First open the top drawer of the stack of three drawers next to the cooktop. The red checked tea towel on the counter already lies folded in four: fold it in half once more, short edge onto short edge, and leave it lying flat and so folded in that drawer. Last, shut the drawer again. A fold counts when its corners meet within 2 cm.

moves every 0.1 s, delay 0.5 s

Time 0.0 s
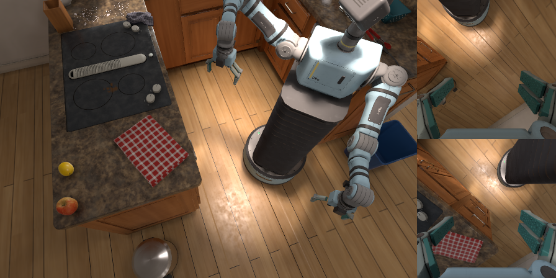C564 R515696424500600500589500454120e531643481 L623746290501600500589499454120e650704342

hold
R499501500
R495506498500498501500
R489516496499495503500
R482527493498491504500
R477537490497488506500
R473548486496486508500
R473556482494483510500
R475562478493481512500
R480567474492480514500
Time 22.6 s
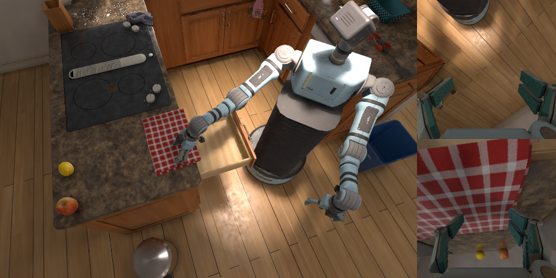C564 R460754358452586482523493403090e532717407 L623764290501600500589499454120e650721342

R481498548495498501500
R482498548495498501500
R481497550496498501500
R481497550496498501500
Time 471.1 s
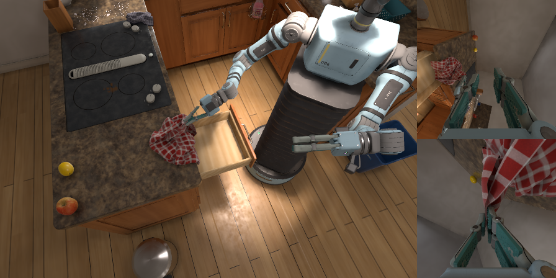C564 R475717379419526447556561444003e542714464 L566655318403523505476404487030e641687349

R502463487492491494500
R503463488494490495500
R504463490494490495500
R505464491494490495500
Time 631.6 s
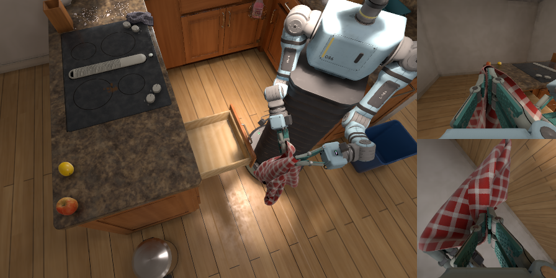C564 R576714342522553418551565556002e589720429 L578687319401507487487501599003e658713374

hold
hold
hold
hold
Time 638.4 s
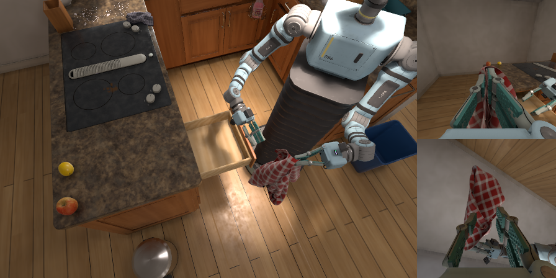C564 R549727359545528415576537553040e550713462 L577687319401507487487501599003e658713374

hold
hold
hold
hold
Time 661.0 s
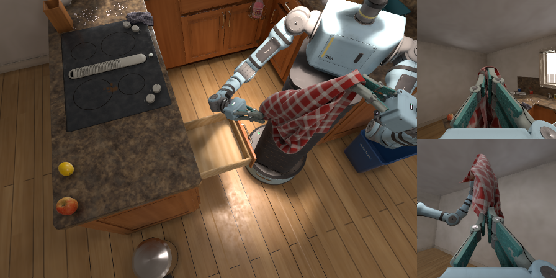C564 R545674358567453442434500425003e542707440 L585604333413466536538501593003e650674342

hold
hold
hold
hold
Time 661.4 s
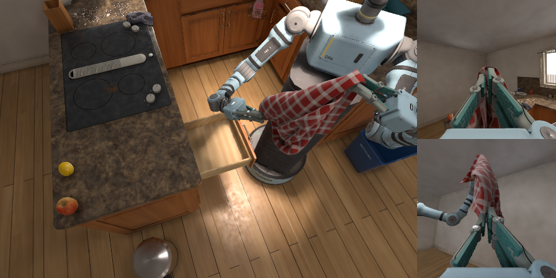C564 R545674358567453442434500425003e542707440 L585604333413466536538501593003e650674342

hold
hold
hold
hold
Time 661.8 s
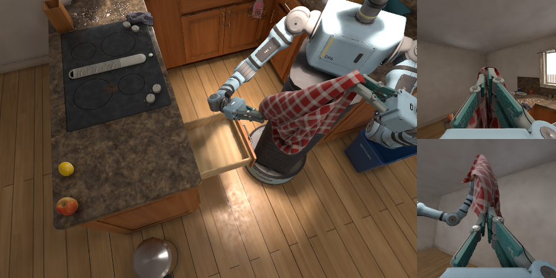C564 R545674358566453442434500425003e542707440 L585604333413466536538501593003e650674342

hold
R497500503502500502500 L504510497499501499500
R494500505503500503500 L508520495499501497500
R493500505503500503500 L511524494498501496500
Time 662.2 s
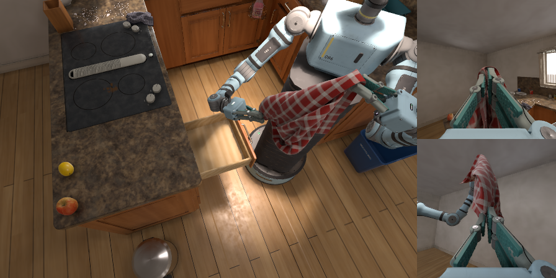C564 R545674358566453442434500425003e542707440 L585604333413466536538501593003e650674342

R494500504503500504500 L512524494498501495500
R494500504503500504500 L512525494498502495500
R494500505503500503500 L512525494498502495500
R493501505503500503500 L512525494498502495500
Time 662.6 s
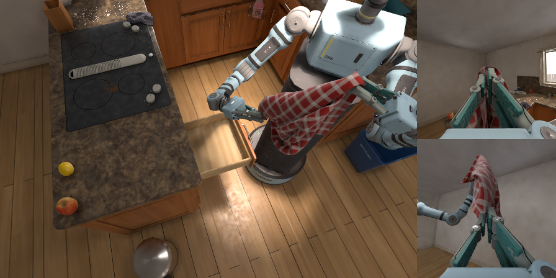C564 R544674359567455441434500425003e541707440 L586606332413467536538501592003e651675342

R493501505503500504500 L512525493497501494500
R493501505503500504500 L511525494497501494500
R493501505503500504500 L510525496498501495500
R493500505504500504500 L510526496498501495500
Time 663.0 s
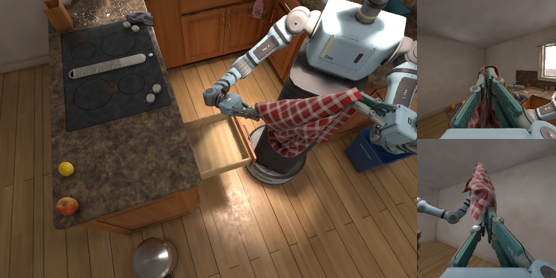C564 R541675361569462439434500425003e538704443 L591617329411474538539501592003e657680341

R493499505504500504500 L510526497498502495500
R493500505503500503500 L509525497498501496500
R493501505503500504500 L508525497498501496500
R493501504504500504500 L508526498498501495500
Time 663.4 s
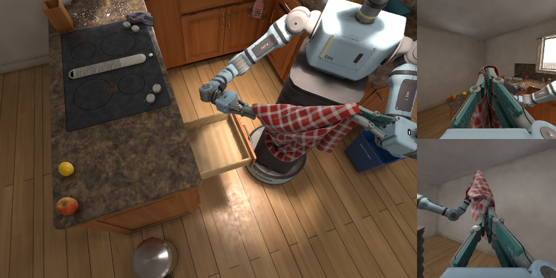C564 R538675363571468437434500425003e535702445 L596628327410482540540501592003e664683340

R493500504504500505500 L508527499498501495500
R494499503505500507500 L508526498498501496500
R495499503507500508500 L508526497498501496500
R496499503508500509500 L507526498498500495500
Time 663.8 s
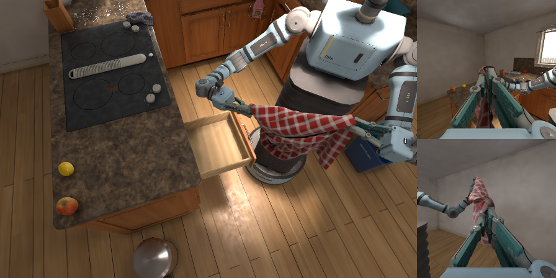C564 R535675365573476436434500425003e532699447 L600639325410489541541501591003e669687341

R496499503509500510500 L508527499498500495500
R497497502509500511500 L508526499498501496500
R497497502509500510500 L507526499498501496500
R498497501508500509500 L507526498498501495500
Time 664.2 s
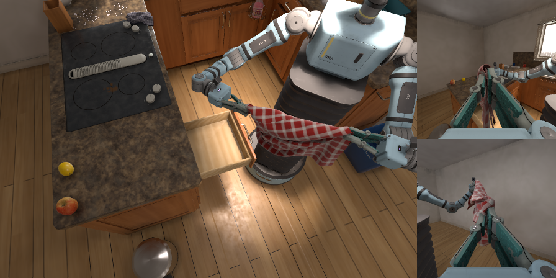C564 R532675366575487435434500425003e529695448 L603650324410495542542500591003e674691343

R498498501506500507500 L507524498498500495500
L505515499
L502505500499500499500
R500500501500500500500
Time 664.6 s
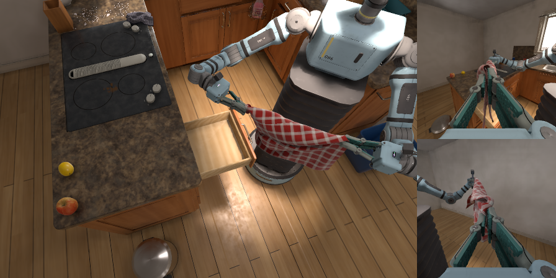C564 R531675367575507434434500425003e525690448 L606661324410501543543501590003e678695345

hold
hold
hold
hold
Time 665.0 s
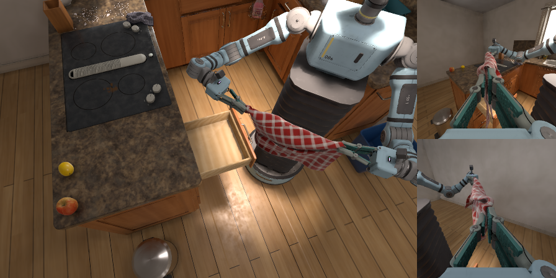C564 R530674367574517435434500425003e523687447 L608670323410506543543500590003e680697347

hold
hold
hold
hold
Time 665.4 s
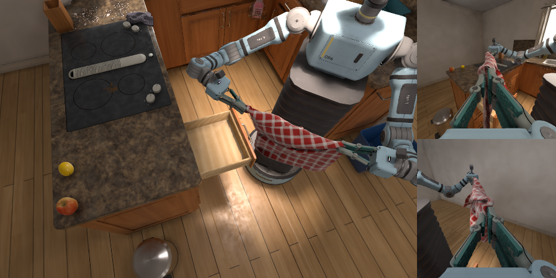C564 R530674368574518435434500425003e523687447 L608670323410507543543500590003e680697347

hold
hold
hold
hold
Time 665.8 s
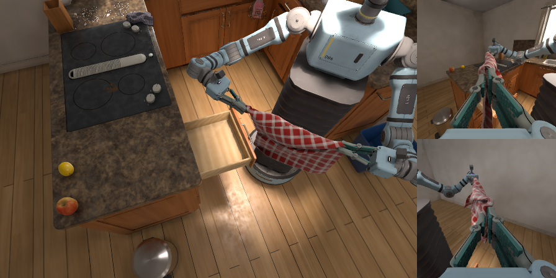C564 R530674367574518435434500425003e523687447 L608670323410507543543500590003e680697347

hold
hold
hold
hold
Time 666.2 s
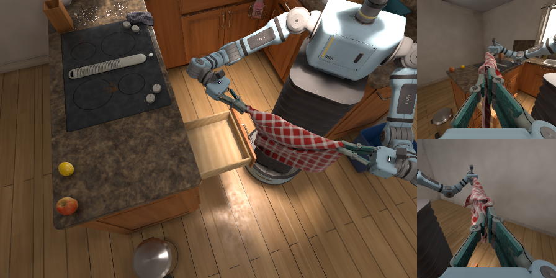C564 R530674367574518435434500425003e523687447 L608670323410507543543500590003e680697347

hold
hold
hold
hold
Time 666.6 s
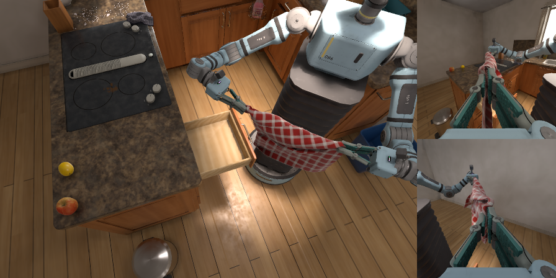C564 R530674367574518435434500425003e523687447 L608670323410507543543500590003e680697347

hold
hold
hold
R497499501501499501500
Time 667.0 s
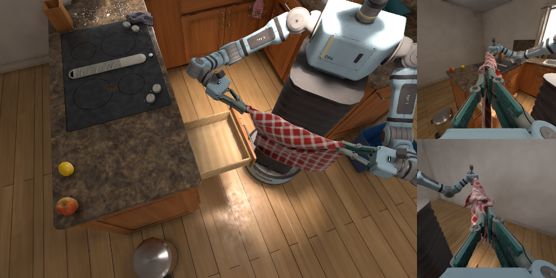C564 R530674367574518435434500425003e523687447 L608670323410507543543500590003e680697347

R495498502502497502500
R494496503502497502500
R495496503502497502500
R495497503502497503500
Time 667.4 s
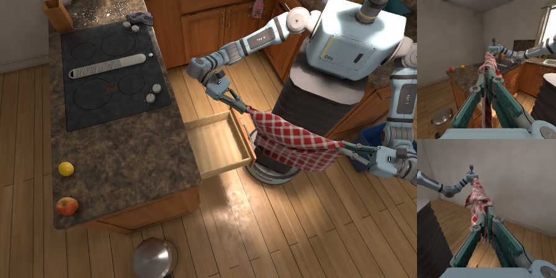C564 R530674367574518435434500425003e523687447 L608670323410507543543500590003e680697347

R495497503502497503500
hold
hold
hold
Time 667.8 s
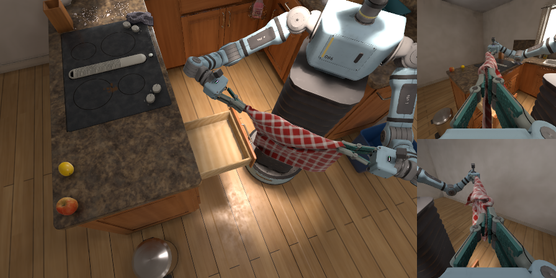C564 R528673368576521438437501422003e523685444 L608670323410507543543500590003e680697347

hold
hold
hold
hold
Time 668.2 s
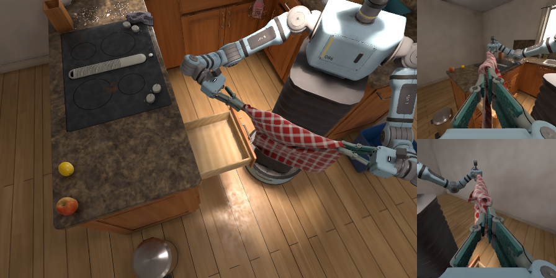C564 R527673369577524441439500420003e522683440 L608670323410507543543500590003e680697347

hold
hold
hold
hold
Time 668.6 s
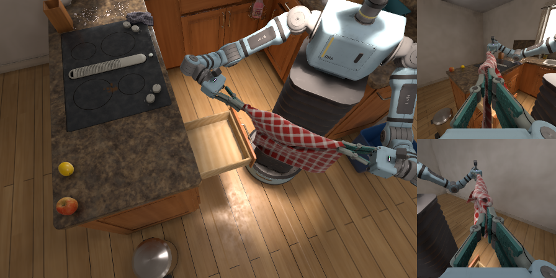C564 R527673369577524441439500420003e522683440 L608670323410507543543500590003e680697347

hold
hold
hold
hold
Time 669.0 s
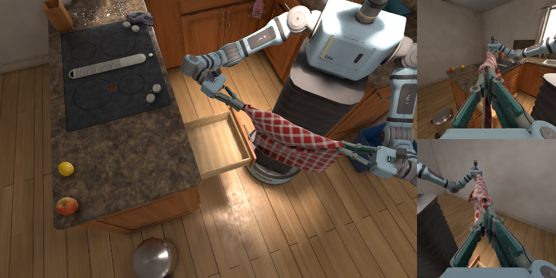C564 R527673369577524441439500420003e522683440 L608670323410507543543500590003e680697347

hold
hold
hold
hold
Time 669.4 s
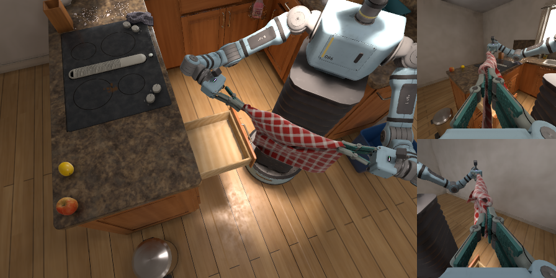C564 R527673369577524441439500420003e522683440 L608670323410507543543500590003e680697347

hold
R500498495501501501500 L501507505500499501500
R500495489502503502500 L500514511501497502500
R500494487502505503500 L500516513501496503500
R501493488502505503500 L500516513501496504500
R501493489503505503500 L500517514501496504500
R501493488503505502500 L500518514501497503500
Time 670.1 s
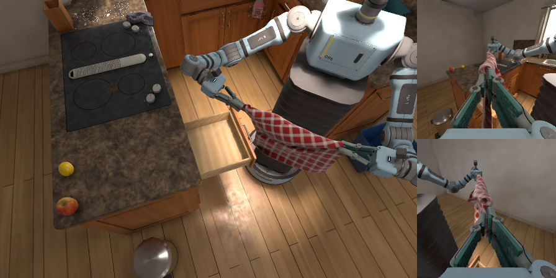C564 R527673369577524441439500420003e522683440 L608670323410507543543500590003e680697347

R501494487502504502500 L500517514501497503500
R501493486502504503500 L499517513501496503500
R501494487503505503500 L499517513501496503500
R501494488503505503500 L499517513501496503500
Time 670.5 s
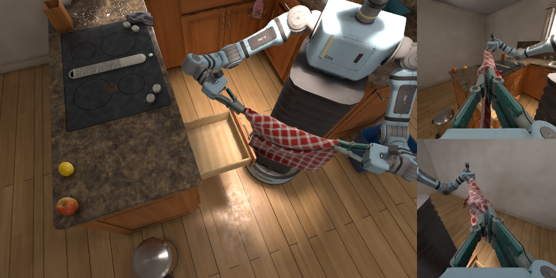C564 R527671364573529438435501424003e522682437 L608676328407503537537501593003e684705354

R501494488502505502500 L500517513501497503500
R501493488502505502500 L499516514501497503500
R500493488502505503500 L499517514501496503500
R500493488502504503500 L500517513500496503500
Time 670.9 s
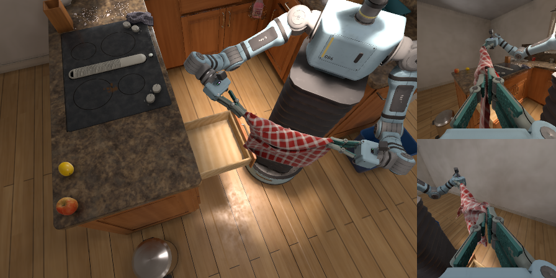C564 R527668359568534436431501427003e523680432 L607683334405498531531501595003e688712364

R500494488503504503500 L500517513500496503500
R501494488503505503500 L499517513501496503500
R501494487502505503500 L499517513501497503500
R501494487502505503500 L500517514501497503500
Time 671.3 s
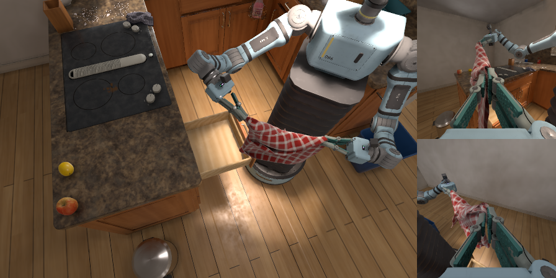C564 R528666353563540433426502432003e524679427 L607690339404493526526501597003e690717374

R500494488502505502500 L500516514501496502500
R500494489502505502500 L500515512501496502500
R500496493 L500510507
hold
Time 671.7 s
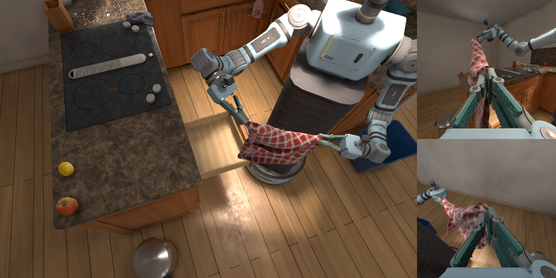C564 R528663348557545431422501437003e525676421 L606698345403487519519501598003e691721385

hold
hold
L501500501500500500500
L501500501
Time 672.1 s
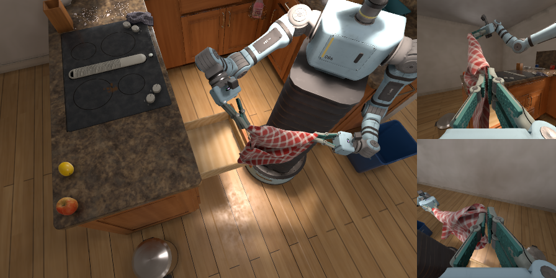C564 R528661342551549430419501442003e527674416 L606704350402483513513501599003e691723396

hold
hold
hold
hold
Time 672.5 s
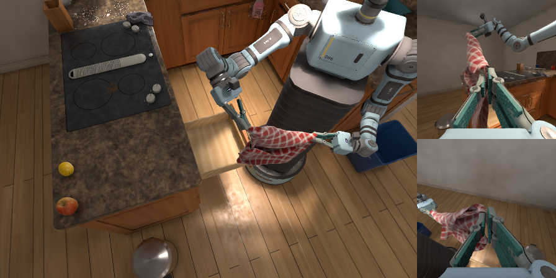C564 R528661342550550429418501443003e528673415 L606706351402483513513501599003e691723397

hold
hold
hold
R501504501499502500500
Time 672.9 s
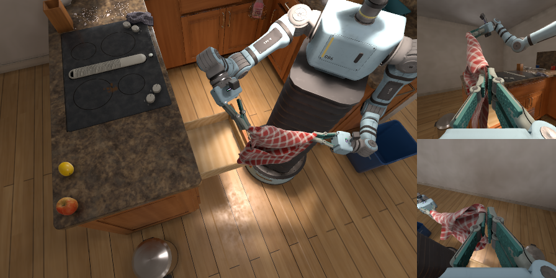C564 R528661342550550429418500443003e527674415 L606705351402482513513501599003e691723397

R503509502497503499500
R504512502496503498500
R505512503497503497500
R505512502497503497500
R505511501497502498500
R503507501498501498500
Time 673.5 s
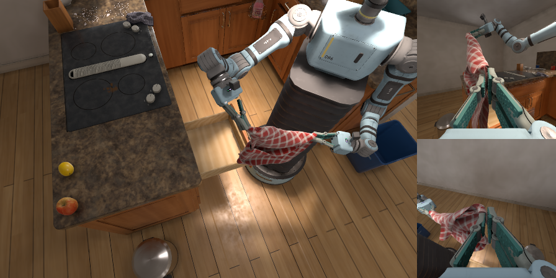C564 R528662342549549428417500444003e528675416 L606706351402482513513501599003e691723397

hold
hold
R500500500500500500500
hold
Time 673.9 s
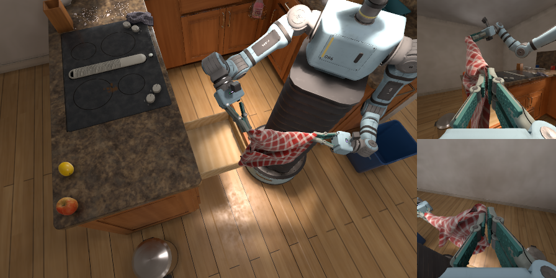C564 R531667343546544423414500448003e528684423 L606706351402483513513501599003e691723397

R501493500 L500493500
R500443501 L499444500
R500398503 L499399501
R501466503 L503465502
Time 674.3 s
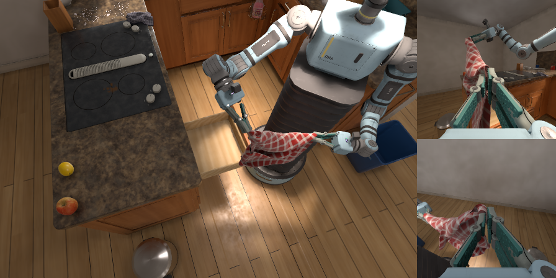C564 R531668343547542422414500449003e528684424 L606706351402483513513501599003e691723397

R502563501 L505560501
R499530501 L501525499
R496441503 L496436499
R498477501 L497473499
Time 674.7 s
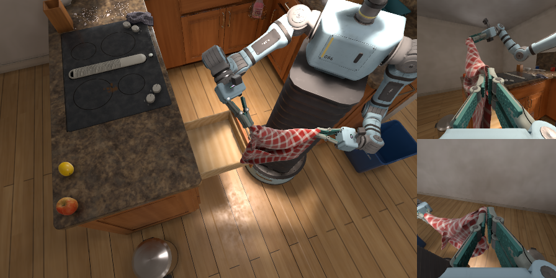C564 R530652343547542422414500449003e527679421 L605690351402485513513500599003e691723394

R504564496 L503562499
R503529495 L504527502
R499436499 L502433505
R499472501 L501471504
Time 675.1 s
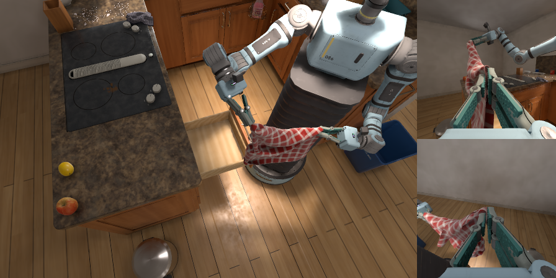C564 R530652344547542422414500449003e526678421 L606689351403482513513500599003e691723394

R503569500 L501570501
R503583501 L500583500
R499540503 L498537502
hold
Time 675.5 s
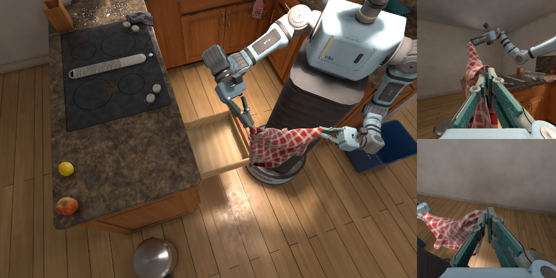C564 R530652342547542422414500448003e527678420 L606689351402482513513499599003e691723394

L501500500
hold
hold
hold
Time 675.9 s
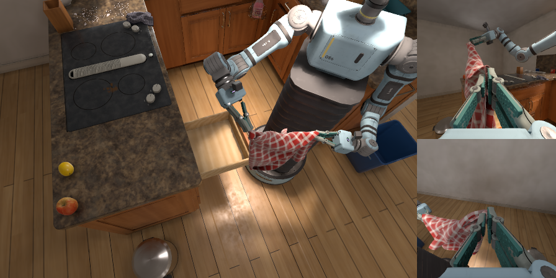C564 R531667342546542422414500449003e528683423 L606704351403480513513500599003e691723397

hold
R498500501
L499500500
R500500500
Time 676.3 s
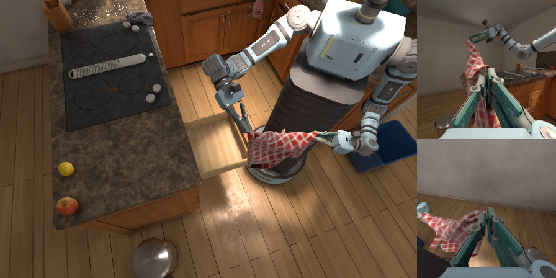C564 R531668343547542422414500449003e528684424 L606705351402483513513500599003e691723397

hold
hold
R500500500
hold
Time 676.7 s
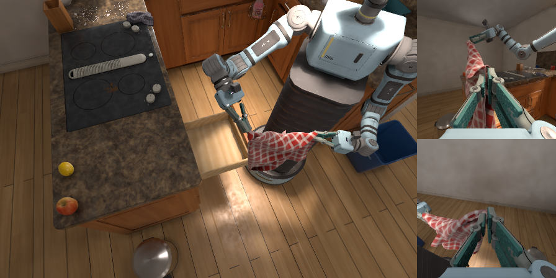C564 R530668343547542422414500449003e528684424 L606705352402483513513501599003e691723397

hold
hold
hold
hold
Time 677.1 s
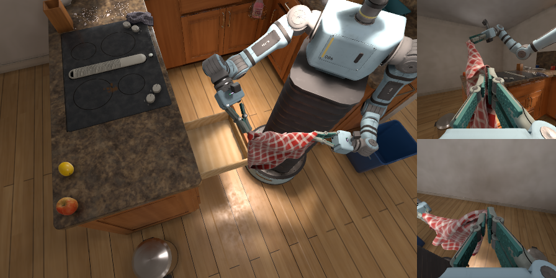C564 R531668343547542422414500449003e528684424 L606705351402483513513501599003e691723397

hold
hold
hold
hold
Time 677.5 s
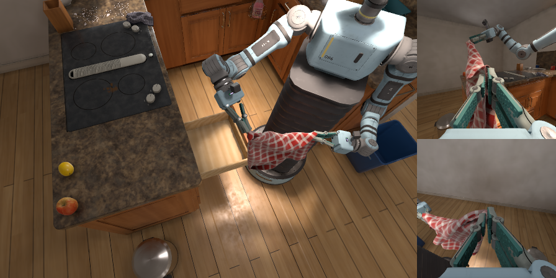C564 R530668343547542422414500449003e528684424 L606705351402483513513501599003e691723397

hold
hold
hold
hold
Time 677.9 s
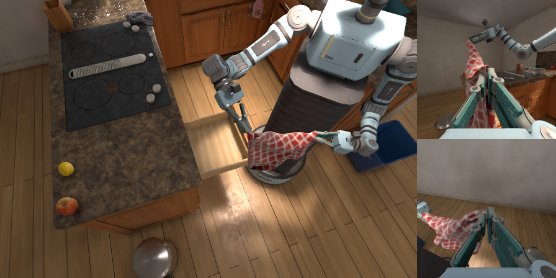C564 R530668343547542422414500449003e528684424 L606705351402483513513501599003e691723397

hold
hold
hold
hold
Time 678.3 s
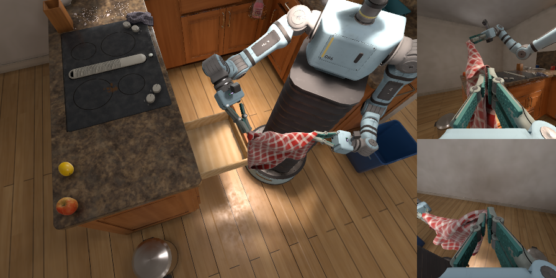C564 R530668343547542422414500449003e528684424 L606705351402483513513501599003e691723397

hold
R500439499 L498438498
R501385499 L497384497
R503449500 L501450499
R504561499 L504563498
R502557501 L503559501
